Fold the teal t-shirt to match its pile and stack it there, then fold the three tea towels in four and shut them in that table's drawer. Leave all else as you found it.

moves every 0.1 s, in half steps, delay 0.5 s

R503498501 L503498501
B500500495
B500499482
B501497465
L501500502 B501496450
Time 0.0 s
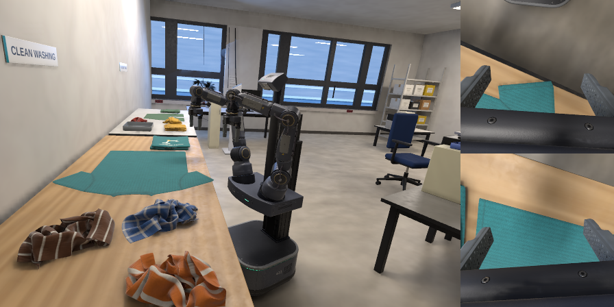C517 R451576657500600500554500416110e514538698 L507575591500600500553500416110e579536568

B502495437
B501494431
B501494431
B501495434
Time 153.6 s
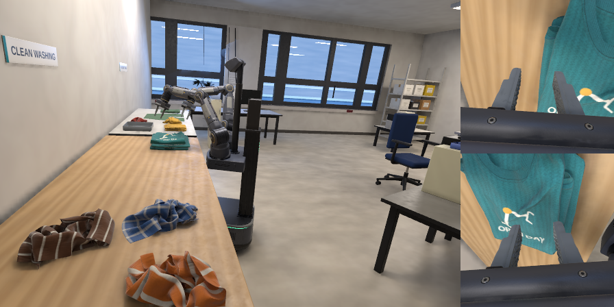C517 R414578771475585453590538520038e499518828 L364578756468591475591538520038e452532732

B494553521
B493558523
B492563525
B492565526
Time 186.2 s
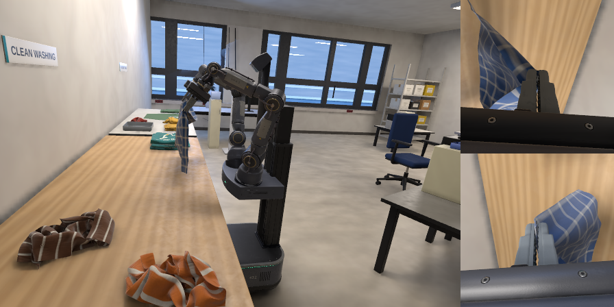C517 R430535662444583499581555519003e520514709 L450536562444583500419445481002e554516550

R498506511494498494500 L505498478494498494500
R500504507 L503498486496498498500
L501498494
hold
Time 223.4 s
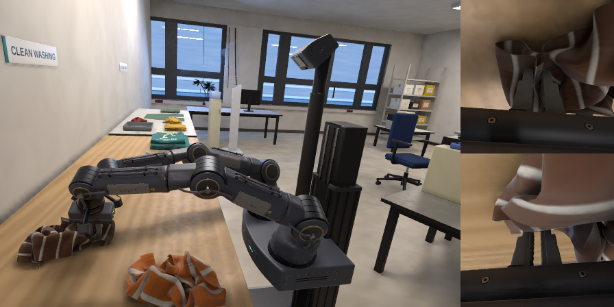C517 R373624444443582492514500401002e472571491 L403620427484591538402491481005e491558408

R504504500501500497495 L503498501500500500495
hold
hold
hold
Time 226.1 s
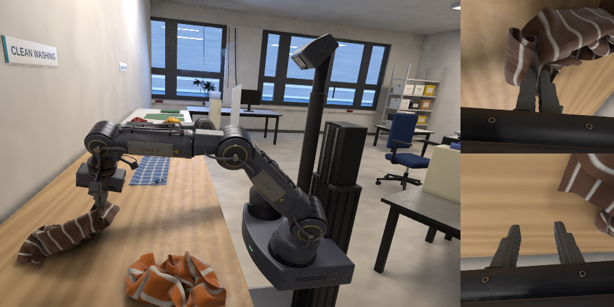C517 R386601465458590488527500404040e478546514 L414587417475592530404480481004e508535406

hold
hold
R508496505495504496500 L506490501499500503500
R514492510491510494500 L511480502
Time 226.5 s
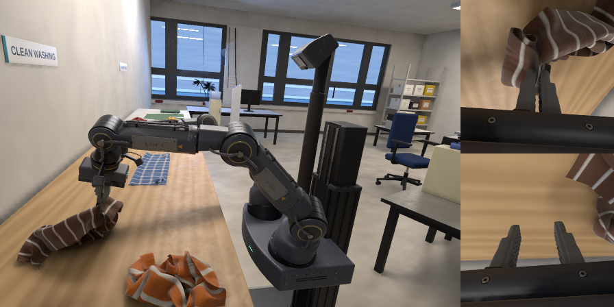C517 R388600466459591488528500404040e478546515 L415586416474592529404479481004e509534406

R520486516485516491500 L514470507498500504500
R524486515481520489500 L515466509496498505500
R528486518480522487500 L515462509496498505500
R531486518480522487505 L514462507496500505500
R530486517480520487500 L514462507496500505500
R527488516479520485500 L515462509496500505500
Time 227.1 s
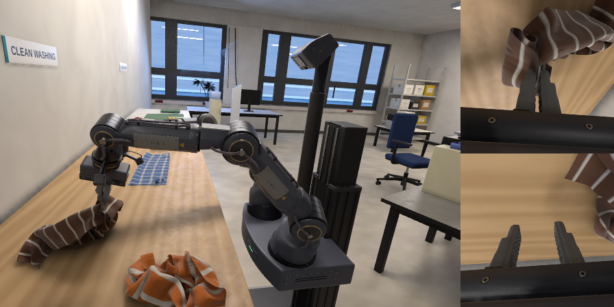C517 R389600467461591487525496403040e478545516 L416584416473592529404478481004e510533406

R524486515479520485500 L515462509496498505500
R524488515481522486505 L515464509496498505500
R523488514480522487497 L515464509497500507500
R525490513480522487500 L516462511497500507500
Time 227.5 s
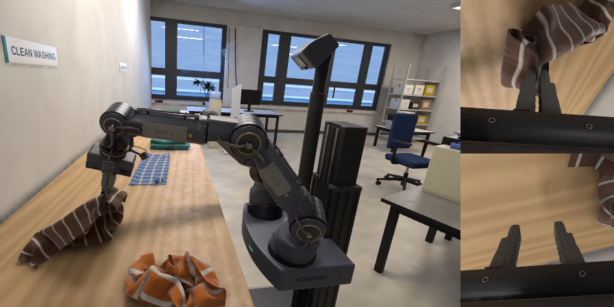C517 R394597470467592478507480402040e482540524 L419576418470592526405474481004e516528408

R526490514480520487500 L517464508496500505500
R526490514480520487500 L516466506496498505500
R524492515479522485500 L516464506496498505500
R525492513479522485500 L517464508496500505500
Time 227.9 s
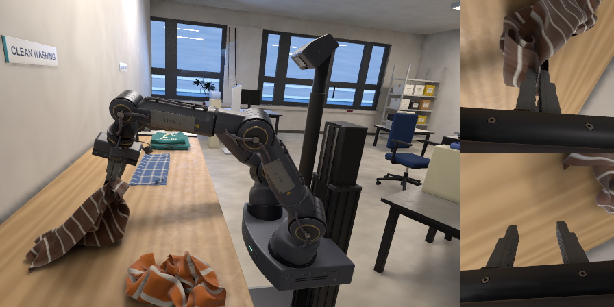C517 R399595473472591471492467406045e483538529 L421569420467591524406471481004e519525408

R525492513480520484500 L515466509496500505500
R525492513482518483505 L515468509497500507500
R525492510484516479500 L515468509497498507500
R525494510484512475500 L514468507497498507500
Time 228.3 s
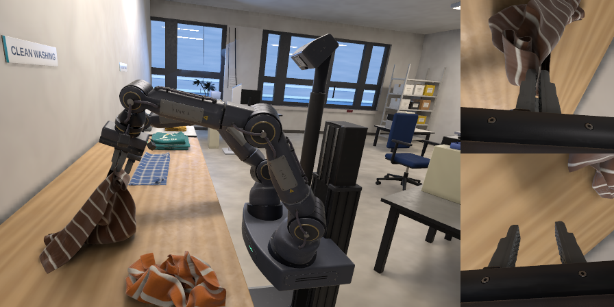C517 R403593476476589462474456414042e487535535 L424562422463590521408466481003e523522409

R525494510484512475497 L515470509496498505500
R524494511484512475500 L515470509496500505500
R524492508486512474500 L517470508497500507500
R523494509484510472500 L515470505497498507500
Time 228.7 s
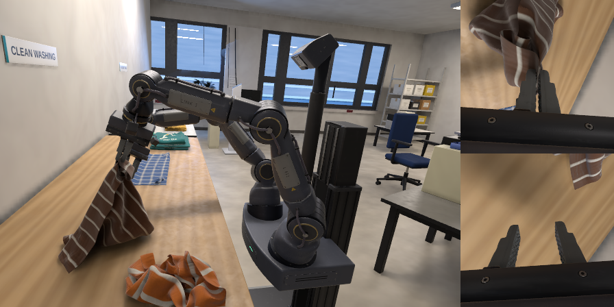C517 R409592479480585452455448428043e491534542 L427555424459589518409462482003e529519410

R524496508484510472500 L513468506497498507500
R524496508486512474500 L514468507496500505500
R524492508484512475500 L514470507496500505500
R525492510484512475500 L514470507497498507500
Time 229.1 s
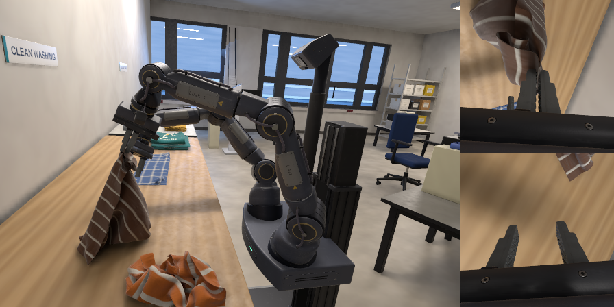C517 R413591481491582443439450438044e491535545 L430549426456588516411458482003e532517411

R525494510486512474500 L515472509497498507500
R524494508486510474500 L516472506497500507500
R523496509483512473500 L515472505496500505500
R523496509483512473500 L515472505496498505500
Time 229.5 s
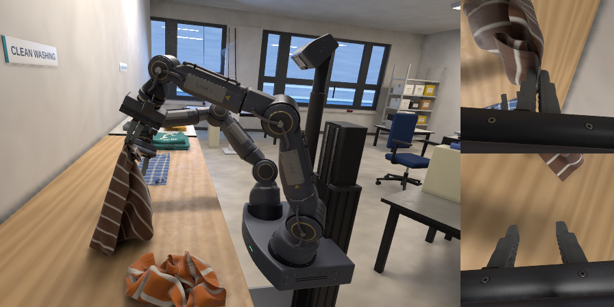C517 R417590483500577437427457447044e490536547 L432543427452587514413455482003e535516412

R523496509486512474500 L515472505497498507500
R523496507486510474500 L515472505
R523498507486510474500e502514522 L515472505497500507500
R523498507486512474500 L514474507
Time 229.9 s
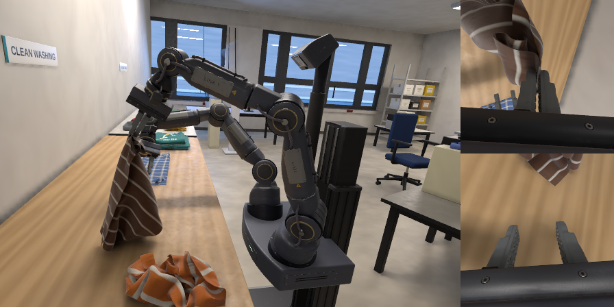C517 R422589485509568427415468459044e491537552 L435537429448585511415450483003e539514412

R523496507484512475500 L514474507497498507500
R521496503485510476500 L513476506497498507500
R517500504487508480500 L512480504
R513498501491506487500 L508488502499500503500
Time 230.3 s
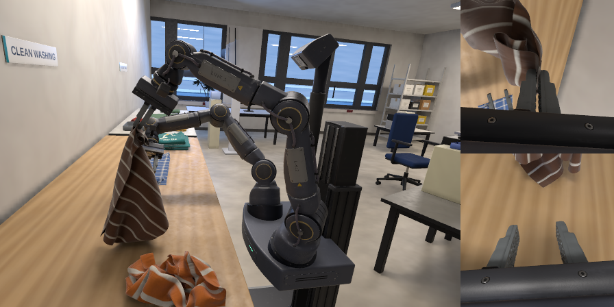C517 R426588487514558420407479469044e492538555 L437532430445583509417447483003e541514412

L504494500498500501500
hold
L503498498
hold
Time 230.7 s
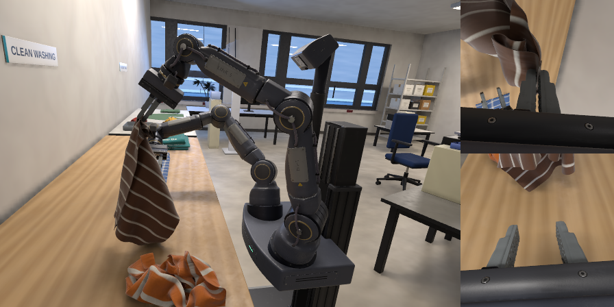C517 R430588488517546413403494478044e493540559 L440527431442581507419443484003e543513413

hold
hold
hold
R502498496 L503498498
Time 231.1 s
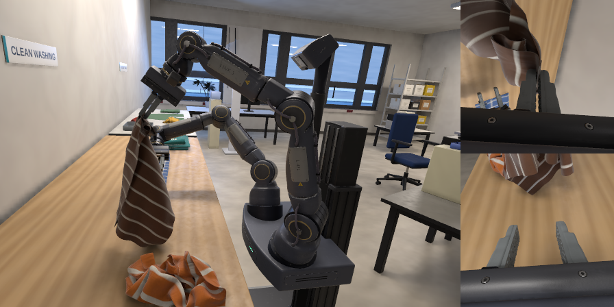C517 R432588488517542411402500481044e494540561 L440525432441581506420443484003e544513413

hold
hold
hold
hold
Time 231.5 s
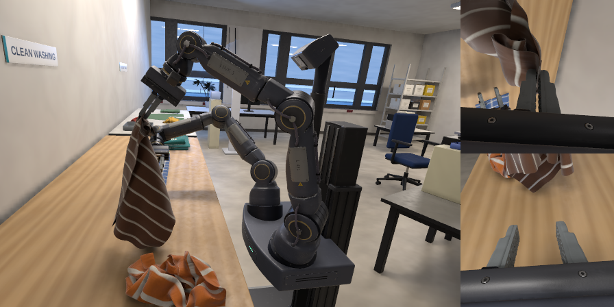C517 R432588488517542411402500481044e494540561 L440525431441581506420443484003e544513413

hold
hold
hold
hold
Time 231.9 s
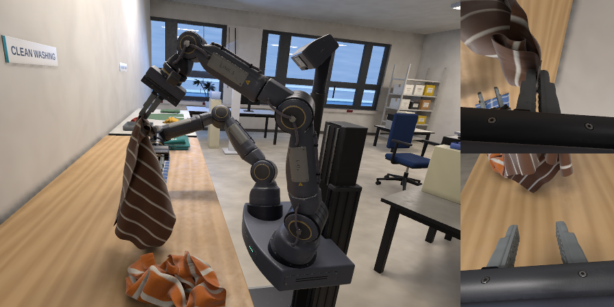C517 R432588488517542411402500481044e494540560 L440525431441581506420443484003e544513413

hold
hold
hold
hold
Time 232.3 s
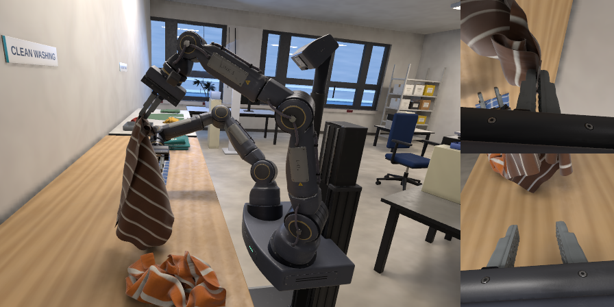C517 R432588488517542411402500481044e494540560 L440525431441581506420443484003e544513413

hold
hold
hold
hold
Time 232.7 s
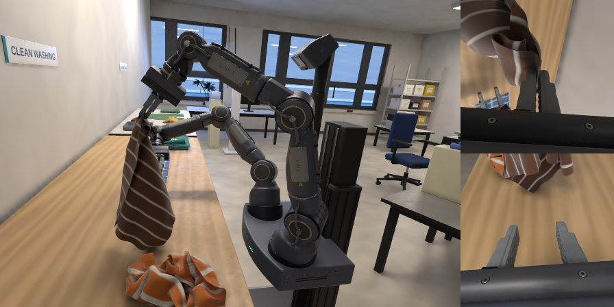C517 R432588488517542411402500481044e494540560 L440525431441581506420443484003e544513413

hold
hold
R507500500500502500500 L506498501501506502500
R510500501499502498500 L510496501502512503500
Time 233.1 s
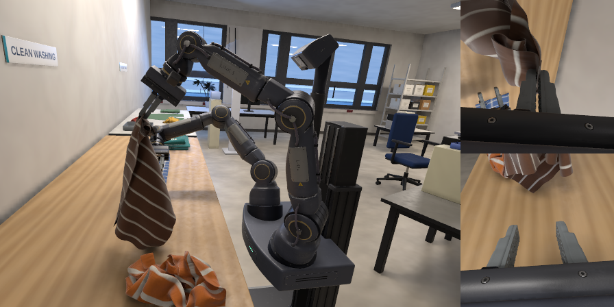C517 R432588488517542411402500481044e494540560 L440525431441581506420443484003e544513413

R514498500497504499500 L515494502503520505500
R516500499496506500500 L518494503503524505500
R519500500496508500500 L518496503503526505500
R520500502496506500500 L518494503504526507500
R520498502496506500500 L517494501504526507500
R520500502497506499503 L518494503502528506500
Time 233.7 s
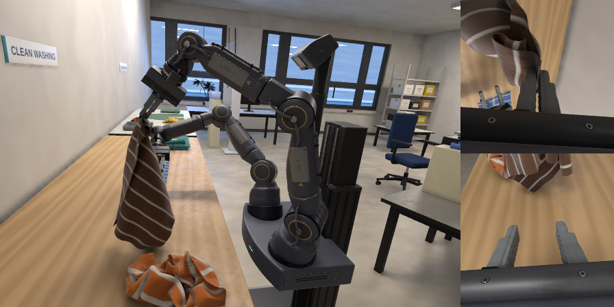C517 R433588488517541411402500482044e495539561 L441525432441580510420442488003e546513411

R520500502497506499500 L517496501502528506500
R520500502496506500500 L518496503503526505500
R520502502496506500500 L518494503504526507500
R520502502496506500495 L519494504504526507500
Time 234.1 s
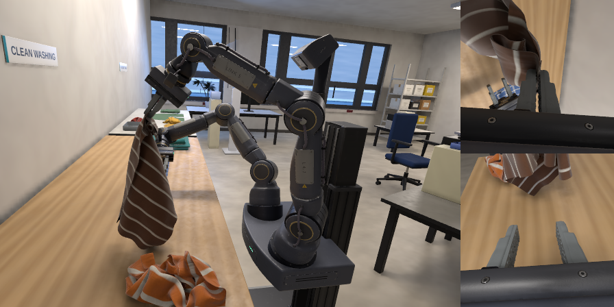C517 R436588489513539409401499486044e499537563 L444525432441578521421439500003e549513407

R520502502496506500500 L519494504503528505500
R521500503496506500500 L518496503503528505500
R520502502496506500500 L517496504503528505500
R520500502497506499500 L517494504503526505500
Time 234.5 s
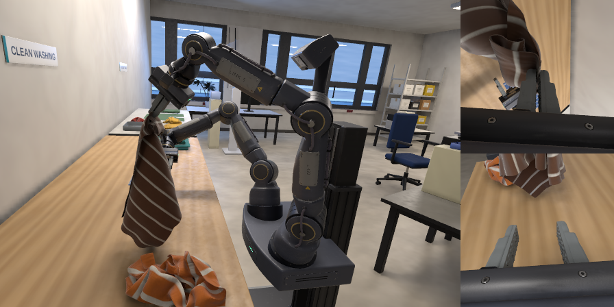C517 R439589489509536407400499490047e503535564 L447524433443575534425436514003e552513404

R520500502497506499500 L517494504503526505500
R519502500496506500500 L518496503503526505500
R519502500496506500500 L518496503503526505500
R520502502496506500500 L518494503504526507500
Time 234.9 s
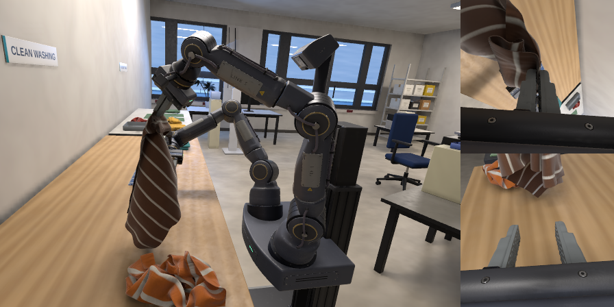C517 R443589489504533406400499495042e507533566 L451523434448571547431432527003e553513401

R520500502496506500500 L518494503504528507500
R520500502496506500503 L521496503503528505500
R517500501494508499500 L518496503503526505500
R518502503 L517494504503526505500
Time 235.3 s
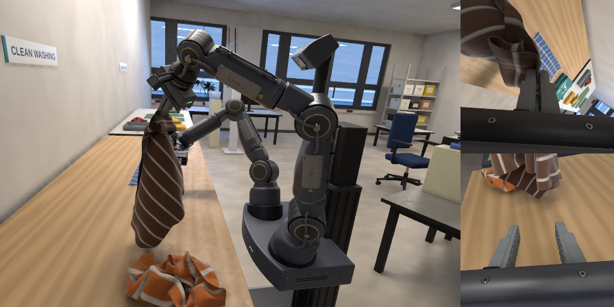C517 R447590490500531405400499500042e511531566 L454522435455569557440429537003e552514400

R520502502497506499500 L515494502503526505500
R520502502496506500503 L517494504503528505500
R522500500496506500495 L519494504504526507500e481502503
R520500502496506500500 L519496504504528507500
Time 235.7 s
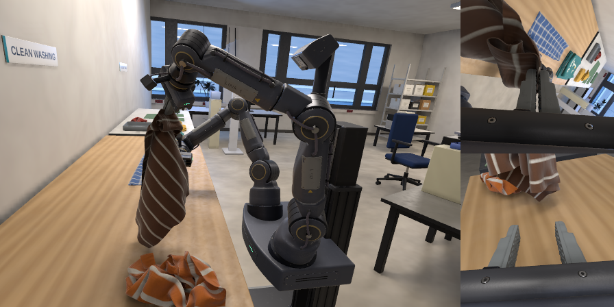C517 R451590490495528404400499504042e514529567 L457521435465565567451426546003e550515399

R520500502496506500500 L519494504503526505500
R517502501496506500505 L517496504503526505500
R514500500497506499500 L512496504502520503500
R512500500 L511496502502514503500
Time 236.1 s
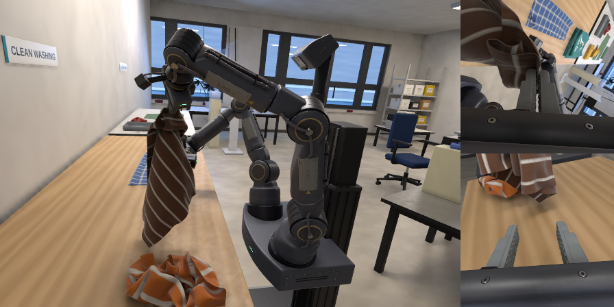C517 R454591490491525404400499509045e518528567 L460520436475563574463423553003e546516398

hold
hold
hold
hold
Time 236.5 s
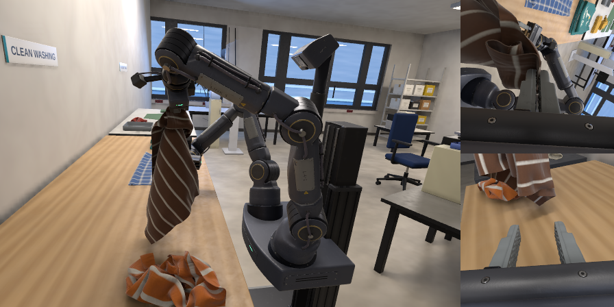C517 R458592491486521403401500514040e521526566 L464520437489560579478421557003e541517398

R503498501
hold
hold
hold
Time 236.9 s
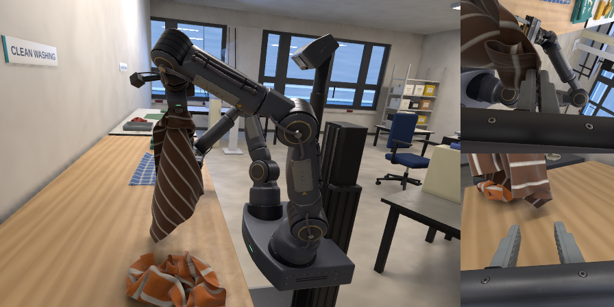C517 R459592491485521403401500515040e522526566 L465519438492559580481420557003e540517398

hold
hold
hold
hold
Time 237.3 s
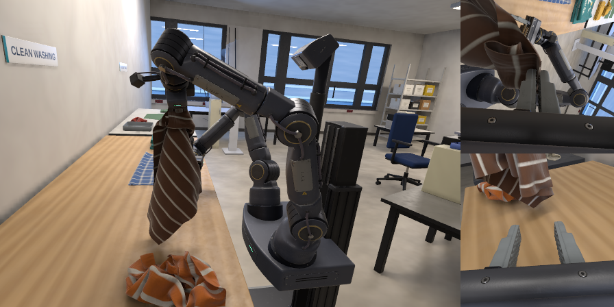C517 R459592491485521403401500515040e522526566 L465519438492559580481420557003e540517398

hold
hold
hold
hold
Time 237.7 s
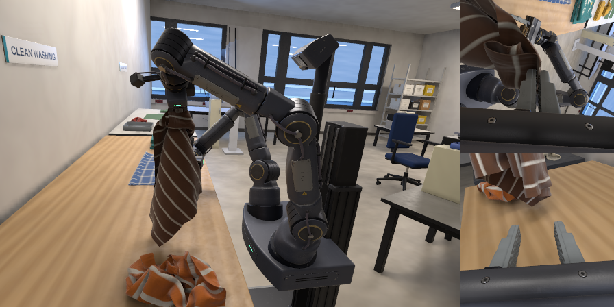C517 R459592491485521403401500515040e522526566 L465519438492559580481420557003e540517398

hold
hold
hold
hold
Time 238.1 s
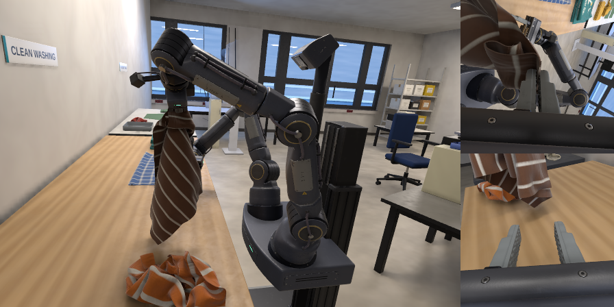C517 R459592491485521403401500515040e522526566 L465519438492559580481420557003e540517398

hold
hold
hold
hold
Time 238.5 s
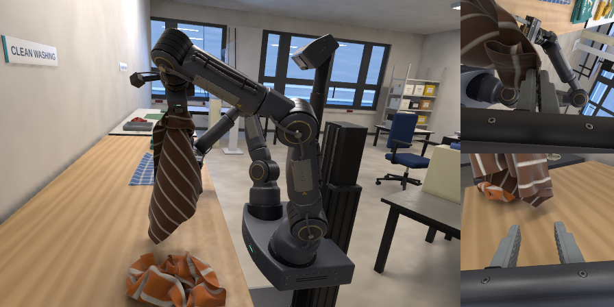C517 R459592491485521403401500515040e522526566 L465519438492559580481420557003e540517398

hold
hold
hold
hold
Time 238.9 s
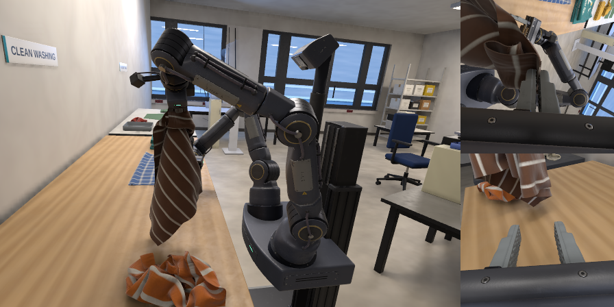C517 R459592491485521403401500515040e522526566 L465519438492559580481420557003e540517398

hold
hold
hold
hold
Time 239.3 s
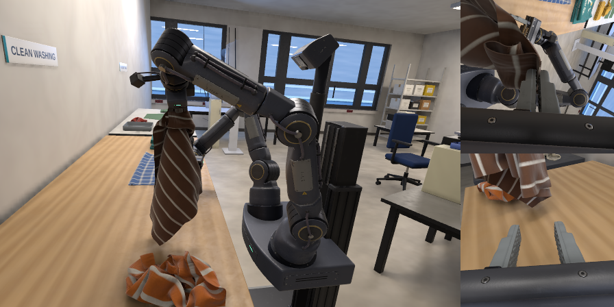C517 R459592491485521403401500515040e522526566 L465519438492559580481420557003e540517398

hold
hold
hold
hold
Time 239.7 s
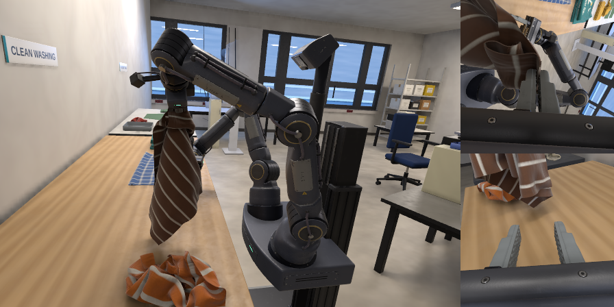C517 R459592491485521403401500515040e522526566 L465519438492559580481420557003e540517398

L497498499500492500500
L494496499499482498500
R503500501498502501500 L490496499498472497500
R502500499498502501503 L486494500498466497500
L484494501498462497500
L484494501496460498500
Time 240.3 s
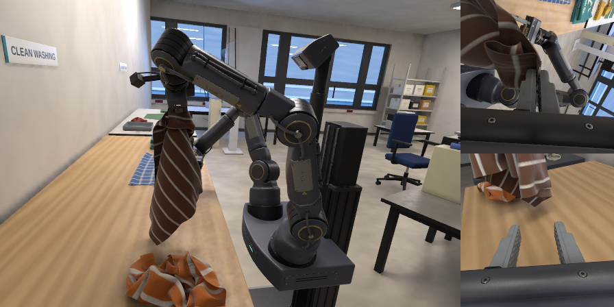C517 R459592491485521403401500515040e522526566 L465519438492559580481420557003e540517398

R502498499500502500496 L484496501496462498500
R502498499500502500495 L482494502498462497500
R502498499 L481496500498462497500
L483496499498462497500
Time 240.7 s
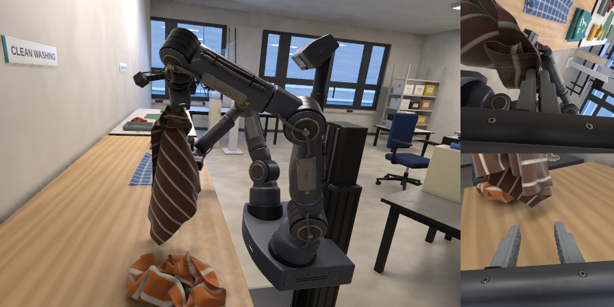C517 R459592491484520403401500516040e522526566 L462519438479560577469421554003e545516398

R502498499500502500500 L485496498498462497500
L483496499497460495500
L483496499497462495500
R501498497500502500500 L483496499498460497500
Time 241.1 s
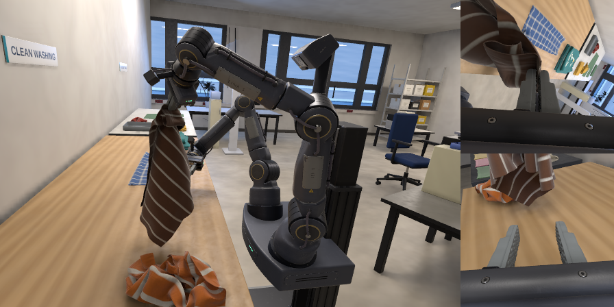C517 R459592491483520404401500517038e522526566 L457518438459563566452424543003e553514399

L486496500498460497500
R502498499501502502503 L486496500498462497500
R502498499 L486496500497462495500
L485498498497462495500
